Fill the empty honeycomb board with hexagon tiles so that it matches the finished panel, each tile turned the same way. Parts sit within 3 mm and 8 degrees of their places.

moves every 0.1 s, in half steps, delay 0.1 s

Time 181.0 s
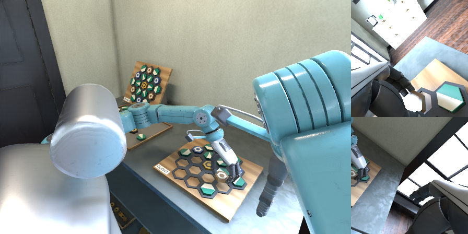C528 R548565306499600499582501557096t515488623i521606624m504606625e539568242 L545623371500600500425499567039t515481625i521427625m504426625e467590421

L504520496
L502520498
L500514500
L500510500
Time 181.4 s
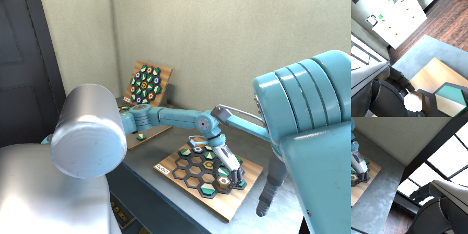C528 R548565306499600500582501557096t515488623i521606624m504606625e539568242 L546627370500600500425500567039t515481625i521427625m504426625e468592420

hold
hold
L498500500
hold
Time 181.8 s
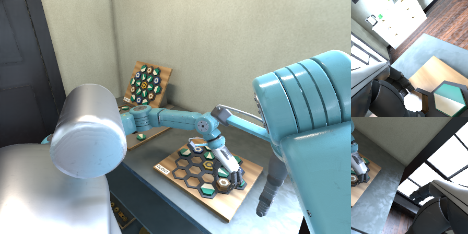C528 R548565306499600500582501557096t515488623i521606624m504606625e539568242 L546629370500600500425500567039t515481625i521427625m504426625e468592420

hold
hold
L500502500
L500504498
L500504500
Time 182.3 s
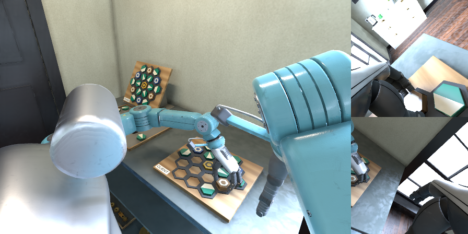C528 R548565306499600500582501557096t515488623i521606624m504606625e539568242 L546629370500600500425500567039t515481625i521427625m504426625e468593420

L500504500
L500506500
hold
L500502500
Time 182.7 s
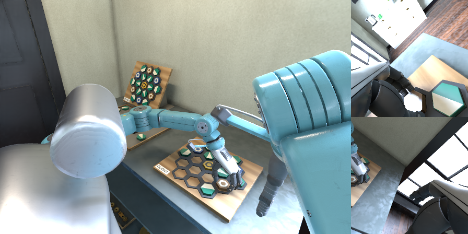C528 R548565306499600500582501557096t515488623i521606624m504606625e539568242 L546630369500600500425500567039t515481625i521427625m504426625e468593420

L500502500
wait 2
Lt500493499i500504499m500503499
Lt501500500i500501500m500501500
Lt500501500i500499500m500499500
Lt500501500i500498500m500498500
Lt500501500i500497500m500497500
Lt500502500i500497500m500496500
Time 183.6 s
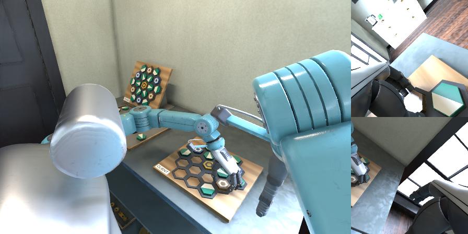C528 R548565306499600500582501557096t515488623i521606624m504606625e539568242 L546630369500600500425500567043t515483625i521425625m504425625e468593420

Lt500504500i500496500m500496500
Lm500496500
L502502500t500504500i500497500
Li500499500
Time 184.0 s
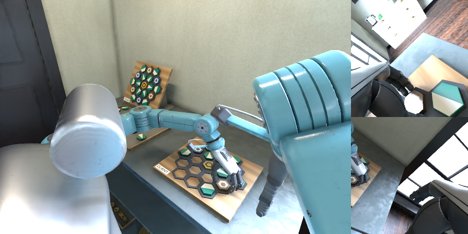C528 R548565306499600500582501557096t515488623i521606624m504606625e539568242 L546630369500600500425500567049t515485625i521421625m504421625e468593420

L500502500i500501500
Lt499502500m500501500
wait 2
L500496502m500501500
L498490502
L500478500t500499500
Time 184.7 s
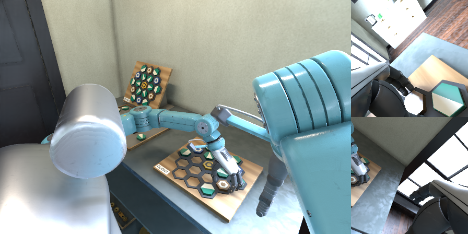C528 R548565306499600500582501557096t515488623i521606624m504606625e539568242 L546630369500600500425500567051t515487625i521422625m504421625e468593420

L500472500
L496474504t501498500
L488482514500498500500t500498500
L476488526500494500500
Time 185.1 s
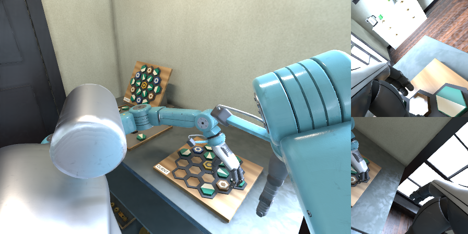C528 R548565306499600500582501557096t515488623i521606624m504606625e539568242 L546625370500600500425500567050t515487625i521422625m504421625e468591420

L466492538500492500500t500499500e464492540
L456494552500490500500
L445496566500486502500
L435494573498484502500
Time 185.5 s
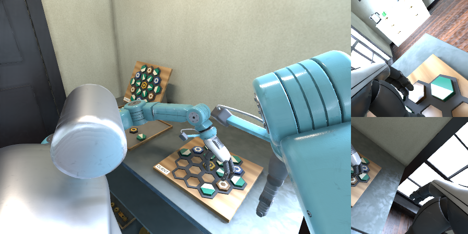C528 R548565306499600500582501557096t515488623i521606624m504606625e539568242 L539623378500600500422500562049t515485625i521422625m504421625e460590428

L429496579500484500500e415500559
L427498583500484500500
L425498583500482502500
L425500581500482502500e406504537
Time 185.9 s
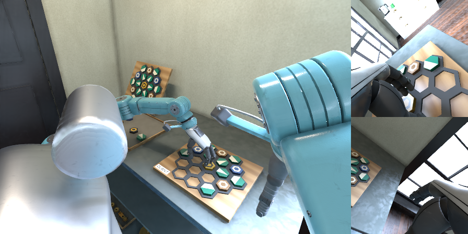C528 R548565306499600500582501557096t515488623i521606624m504606625e539569242 L524622395501600500415501552049t515485625i521422625m504421625e442590441

L425500579500484502500
L427498583500484502500
L429498587500482502500
L429498587500482500500e406504509
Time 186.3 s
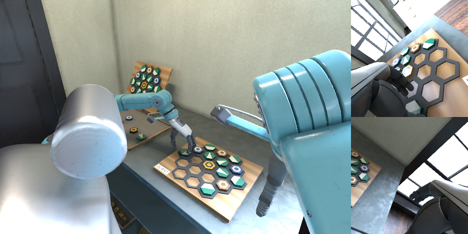C528 R548565306499600500582501557096t515488623i521606624m504606625e539568242 L510622410500600500409500542049t515485625i521422625m504421625e422592448

L427496585500482500500
L427496585500484502500
L427498585500484502500
L429502585500482502500
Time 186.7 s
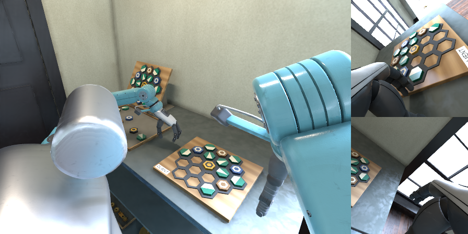C528 R548565306499600500582501557096t515488623i521606624m504606625e539569242 L492621431501600500404501528049t515485625i521422625m504421625e402594448

L429502585500482500500
L429502583500482500500
L425502583500482502500
L427502581500482502500
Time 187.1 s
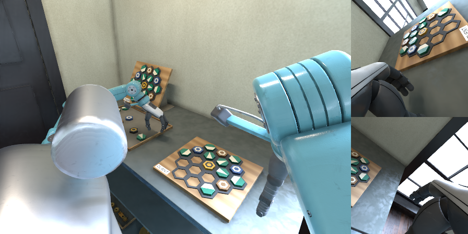C528 R548565306499600500582501557096t515488623i521606624m504606625e539569242 L477622449501600500401501515049t515485625i521422625m504421625e386596445

L427502579502484502500
L427502579502484500500
L429502581500482500500
L429504583500482500500
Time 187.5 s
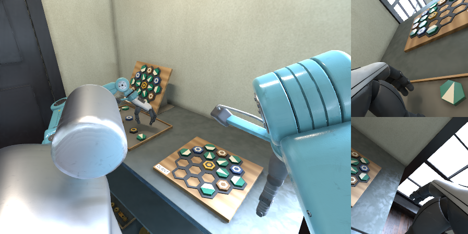C528 R548565306499600500582501557096t515488623i521606624m504606625e539569242 L463622464500600500400500505049t515485625i521422625m504421625e376596441

L429504581500482502500
L431502577502484502500
L437502571502484500500
L447506564500486500500
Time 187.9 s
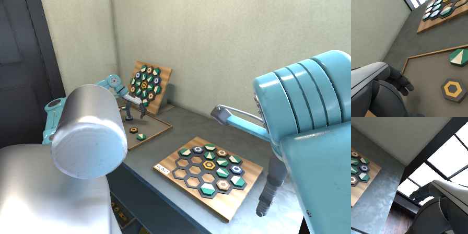C528 R548565306499600500582501557096t515488623i521606624m504606625e539569242 L445622484500600500401500490049t515485625i521422625m504421625e372596439

L458508554500488502500
L468508540502492502500
L474508528502494500500
L482510520
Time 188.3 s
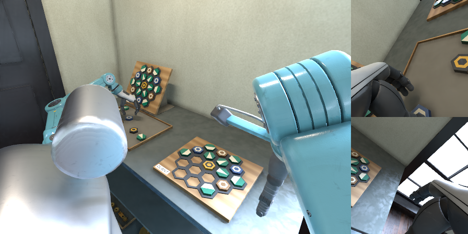C528 R548565306499600500582501557096t515488623i521606624m504606625e539569242 L436624495500600500402500481049t515485625i521422625m504421625e372596439

L490514512500498500500
L498516506
L500516500
L500514500
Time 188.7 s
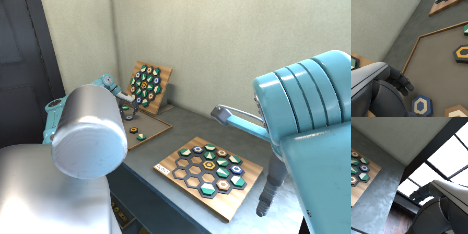C528 R548565306499600500582501557096t515488623i521606624m504606625e539569242 L433627498500600500402500480049t515485625i521422625m504421625e372597439

L500512500
hold
hold
hold
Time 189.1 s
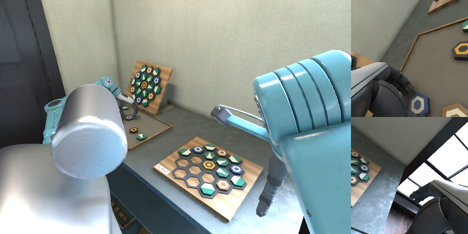C528 R548565306499600500582501557096t515488623i521606624m504606625e539568242 L433629498500600500402500480049t515485625i521422625m504421625e371597439

L500502500500498500500t500501500i500498500m500499500
L500504500
L498506500i500499500
L498508500
L500508500
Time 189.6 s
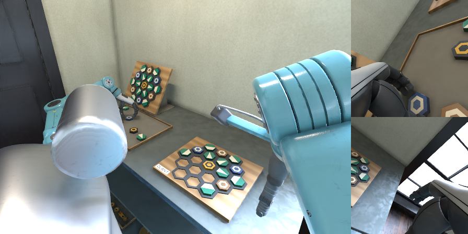C528 R548565306499600500582501557096t515488623i521606624m504606625e539568242 L433630498500600500402500479050t515486625i521420625m504420625e371597439

L502508500
L502508500
L500508500
L500508500
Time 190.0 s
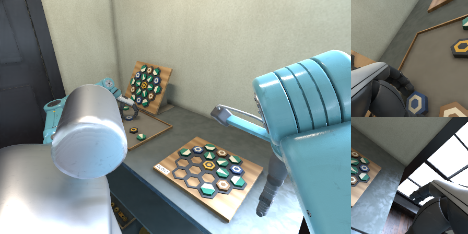C528 R548565306499600500582501557096t515488623i521606624m504606625e539568242 L433632498500600500402500479050t515486625i521420625m504420625e371597438

L500506500
L500504500
hold
hold
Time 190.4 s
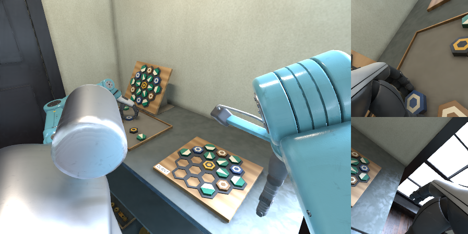C528 R548565306499600500582501557096t515488623i521606624m504606625e539568242 L433633498500600500402500479050t515486625i521420625m504420625e370597438

hold
Lt500495500i500505500m500505500
hold
Lt500495500i500505500m500505500
Lt500495500i500505500m500505500
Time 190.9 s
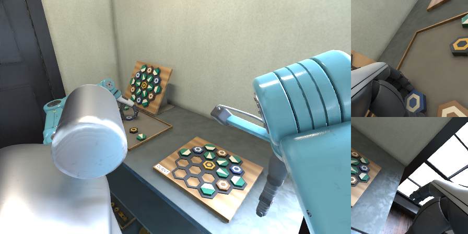C528 R548565306499600500582501557096t515488623i521606624m504606625e539568242 L433633498500600500402500479042t515482625i521425625m504425625e370597438

Lt501500500i500501500m501500500
Lt501495499i500502499m500501499
Lt501489498i500505499m500502499
Lt501486498i500508499m500504499
hold
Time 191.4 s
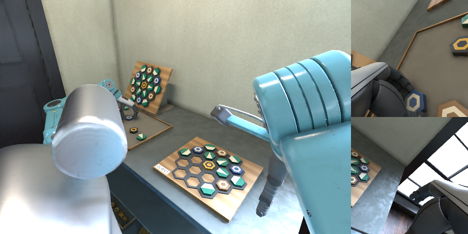C528 R548565306499600500582501557096t515488623i521606624m504606625e539568242 L433633498500600500402500479040t515481624i521426625m504425625e370597438

Lt500487498i499509499m500506499
hold
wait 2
L500494500
L498488500
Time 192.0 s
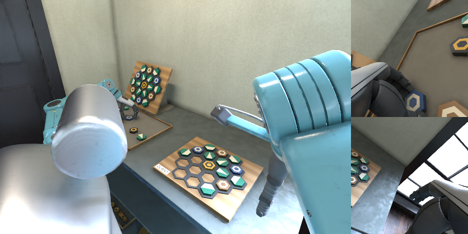C528 R548565306499600500582501557096t515488623i521606624m504606625e539568242 L433633498500600500402500479039t515480625i521426626m504426625e370597438

L498478500
L500470498
L506470492
L512474484500498500500
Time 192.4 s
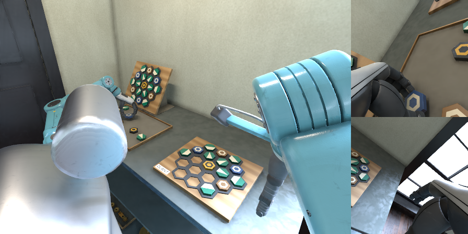C528 R548565306499600500582501557096t515488623i521606624m504606625e539568242 L433628498500600500402500479039t515480625i521426626m504426625e371597439

L522480470
L530486456
L543490442
L553490430500498500500
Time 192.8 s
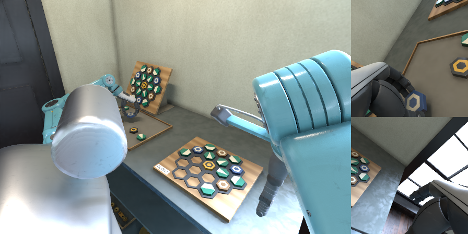C528 R548565306499600500582501557096t515488623i521606624m504606625e539568242 L439624491500600500402500478039t515480625i521426626m504426625e370596438

L559490421
L563490413
L563490409498498500500
L563490407
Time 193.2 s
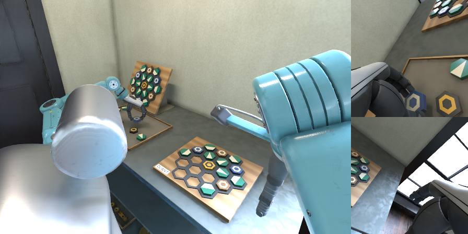C528 R548565306499600499582501557096t515488623i521606624m504606625e539568242 L452622473500600500403500477039t515480625i521426626m504426625e368596437

L563492407
L563496407500498498500
L565498407
L567496407500498500500e558500527
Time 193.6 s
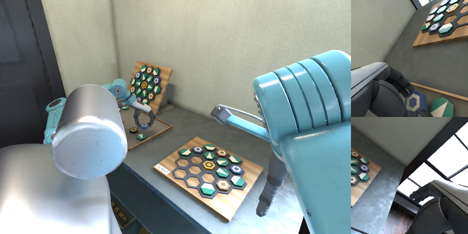C528 R548565306499600499582501557096t515488623i521606624m504606625e539568242 L465621453500600501403500475039t515480625i521426626m504426625e373596440

L567498407498498500500
L567498407e580498529
L567504407498498500500
L567500407
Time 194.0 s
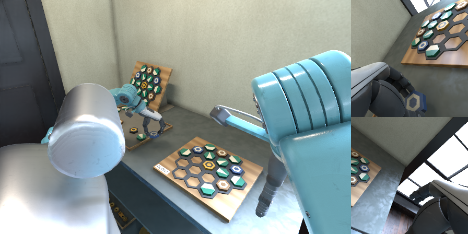C528 R548566306499600499582501557096t515488623i521606624m504606625e538568241 L480620433500600500403500474039t515480625i521426626m504426625e388596446

L561498405
L561500409500498500500
L565504409t499487497i500509498e616484493
L565502407500498498500
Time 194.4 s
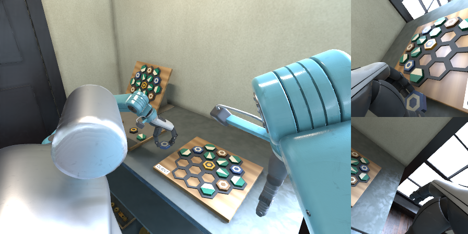C528 R548565306499600499582501557096t515488623i521606624m504606625e539568242 L494621413500600500404500472039t515480625i521426626m504426625e411595449

L561500407500498498500
L561502411
L561502415500498500500
L557504418e594484451
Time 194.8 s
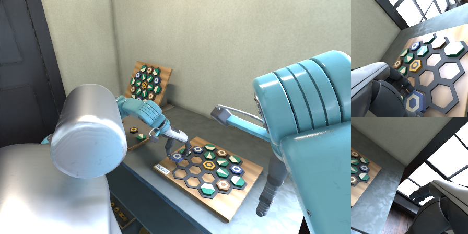C528 R548565306499600499582501557096t515488623i521606624m504606625e539568242 L505621395500600500404500471039t513481624i521427625m504426625e437592443

L551504428
L545504440t502486498i500507499
L534506454498498498500
L526508466
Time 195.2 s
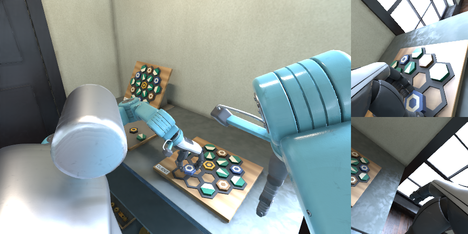C528 R548565306499600499582501557096t515488623i521606624m504606625e539568242 L518622379500600500405500470039t514480624i521427625m504426625e455590433

L516514480
L508518490
L502520496500500500500
L500520500
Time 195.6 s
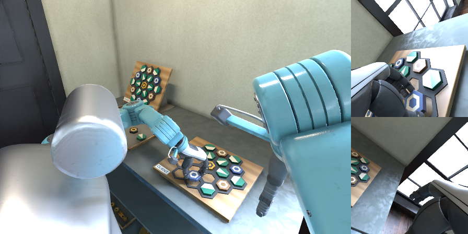C528 R548565306499600500582501557096t515488623i521606624m504606625e539568242 L521625375500600500405500470039t514480624i521427625m504426625e459591429

L498516500
L498510500
L500506500
hold
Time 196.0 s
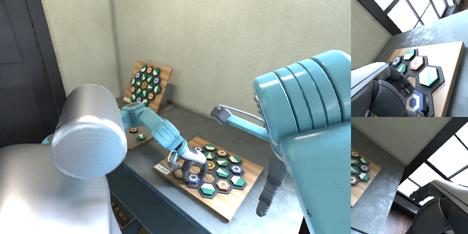C528 R548565306499600500582501557096t515488623i521606624m504606625e539568242 L521628375500600500405500470039t514480624i521427625m504426625e459593429

hold
hold
L500500500500498500500
L500500500500496500500
L500502500500494500500
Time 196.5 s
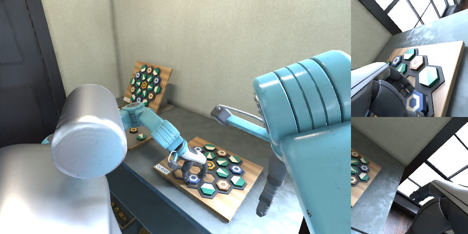C528 R548565306499600500582501557096t515488623i521606624m504606625e539568242 L521628375500600500405500469039t514480624i521427625m504426625e459593429

L500504500
L500504498
L500506498e500494500
hold
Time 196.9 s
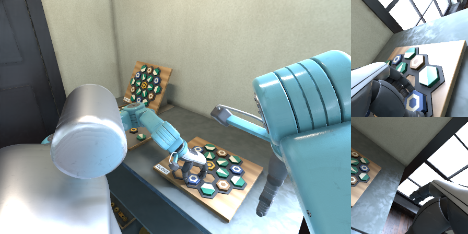C528 R548565306499600500582501557096t515488623i521606624m504606625e539568242 L521629375500600500406500466039t514480624i521427625m504426625e460594429

L500502500
L500502500t502487498
hold
hold
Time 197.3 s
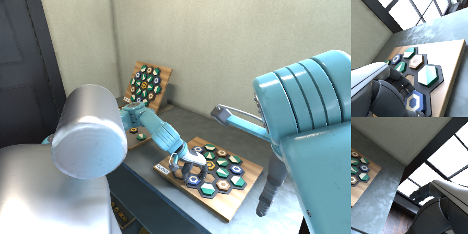C528 R548565306499600500582501557096t515488623i521606624m504606625e539568242 L521630374500600500406500467039t514480624i521427625m504426625e460593429

hold
Lt501493499i500504499m500502499
Lt499500500i500501500m500501500
Lt500501500i500499500m500499500
Lt500501500i500498500m500498500
Lt500502500i500498500m500497500
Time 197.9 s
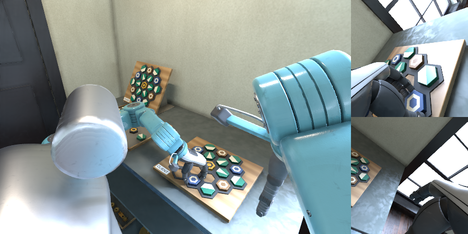C528 R548565306499600500582501557096t515488623i521606624m504606625e539568242 L521630374500600500406500467041t515482625i521426626m504426625e460593429

Lt500503500i500497500m500497500
Li500497500
hold
hold
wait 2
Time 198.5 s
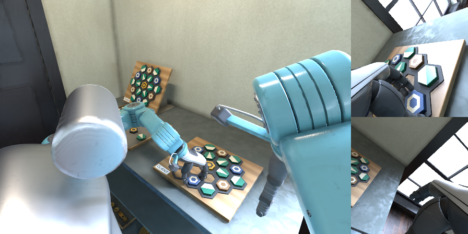C528 R548565306499600500582501557096t515488623i521606624m504606625e539569242 L521630374500600500406500467048t515485625i521421625m504422625e460593429

hold
L500496500
L500488500
L500480500
L498474502
L494476508
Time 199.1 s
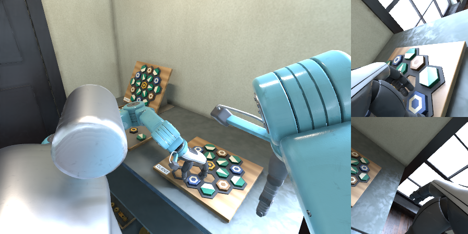C528 R548565306499600500582501557096t515488623i521606624m504606625e539569242 L521628374500600500406500467048t515485625i521421625m504422625e460592429

L490482518500496500500
L482488532500494500500
L472490544500492500500
L461492562502488502500
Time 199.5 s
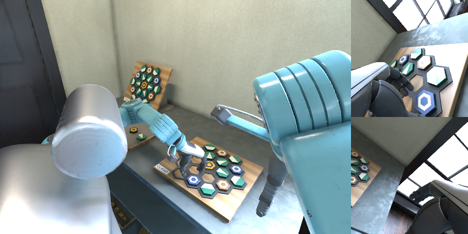C528 R548565306499600500582501557096t515488623i521606624m504606625e539569242 L518623378501600500407500464048t515485625i521421625m504422625e457590431

L455494576502486502500
L447496588500484500500e420502547
L439498593500482500500
L437498595500482500500
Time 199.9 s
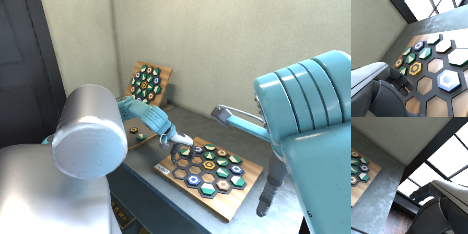C528 R548565306499600500582501557096t515488623i521606624m504606625e539569242 L510622391500600500410500457048t515485625i521421625m504422625e443591440

L437498595500482502500
L439496595500480502500
L439494595500480502500e398502517
L441496595500482500500
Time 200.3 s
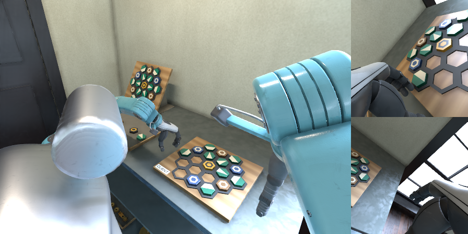C528 R548565306499600500582501557096t515488623i521606624m504606625e539569242 L495621414500600500418500443048t515485625i521421625m504422625e422593448

L443496594500482500500
L441496595502480502500
L437498597502480502500
L437500597500482500500
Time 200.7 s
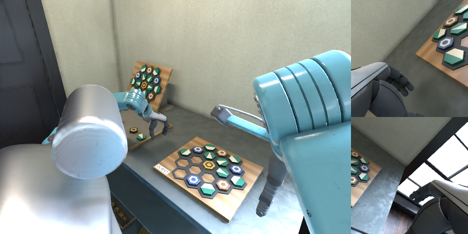C528 R548565306499600500582501557096t515488623i521606624m504606625e539569242 L482621435500600500426500432048t515485625i521421625m504422625e401595448

L439500597500482500500
L437502597502480500500
L437502597502480500500
L439502595500482500500
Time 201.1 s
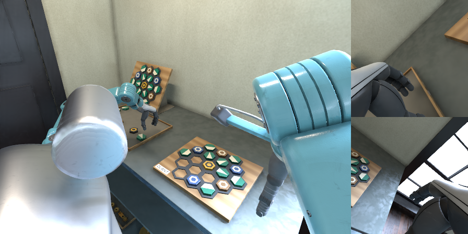C528 R548565306499600500582501557096t515488623i521606624m504606625e539569242 L471621453500600500435500424048t515485625i521421625m504422625e384596445

L441500595500482500500
L441500595502482500500
L441500597502480500500
L439500595502480500500
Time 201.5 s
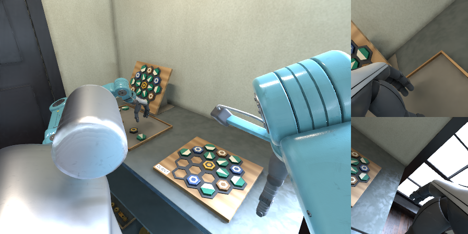C528 R548565306499600500582501557096t515488623i521606624m504606625e539569242 L456621477500600500448500415048t515485625i521421625m504422625e375596441

L439500593500482500500
L441502593500482500500
L441506593502480500500
L443510596502480502500
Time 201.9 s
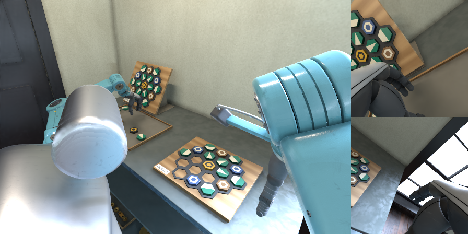C528 R548565306499600500582501557096t515488623i521606624m504606625e539569242 L444621495500600499458499409048t515485625i521421625m504422625e373596440

L443508598502482502500
L445508592502484500500e526496512
L447506582502484500500
L455504570502486500500
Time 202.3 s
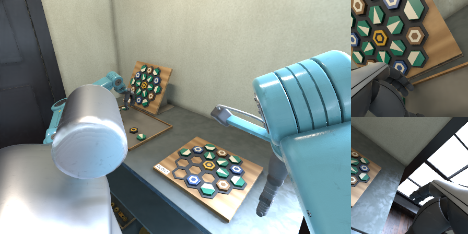C528 R548565306499600500582501557096t515488623i521606624m504606625e539568242 L431623515500600499471499404048t515485625i521421625m504422625e378597442

L465508560502488500500
L476508548502490500500
L482506536502492502500
L490508524e514494504
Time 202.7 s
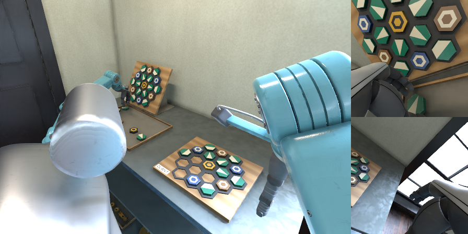C528 R548565306499600500582501557096t515488623i521606624m504606625e538568241 L421624531500600499482499402048t515485625i521421625m504422625e386596445

Re500502502 L494512514502498500500
L494516506
L498514502
L500516500
